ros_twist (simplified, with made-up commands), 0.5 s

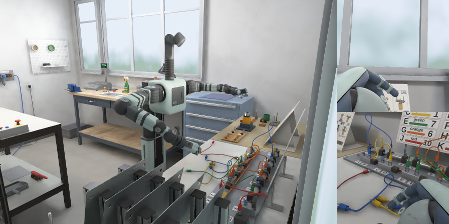R 435 -240 93, -17 66 -73, 97 25 0, 16, tips 12 19 104, 13 60 105, 5 36 63, -8 34 55. L 448 386 315, 55 -73 -41, -82 -36 -45, 16, tips 13 -19 104, 13 -60 105, 5 -36 62, -8 -33 56. Base. Camera 1083 -1269 632, -61 75 -25, 78 63 -1

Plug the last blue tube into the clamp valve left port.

right_twist: {linear: {x: 0.000, y: -0.002, z: 0.000}, angular: {x: 0.00, y: 0.00, z: 0.00}}
right_gripper: {position: 0.016}
right_thumb: {thumb_x: 0.000, thumb_y: 0.000, thumb_z: 0.000}
right_index: {index_x: 0.000, index_y: 0.000, index_z: 0.000}
right_middle: {middle_x: 0.000, middle_y: 0.000, middle_z: 0.000}
right_ring: {ring_x: 0.000, ring_y: 0.000, ring_z: 0.000}
left_twist: {linear: {x: 0.000, y: -0.003, z: 0.001}, angular: {x: 0.00, y: 0.00, z: 0.00}}
left_gripper: {position: 0.016}
left_thumb: {thumb_x: 0.000, thumb_y: 0.000, thumb_z: 0.000}
left_index: {index_x: 0.000, index_y: 0.000, index_z: 0.000}
left_middle: {middle_x: 0.000, middle_y: 0.000, middle_z: 0.000}
left_ring: {ring_x: 0.000, ring_y: 0.000, ring_z: 0.000}
cmd_vel: {linear: {x: -0.021, y: 0.106}, angular: {z: 0.164}}
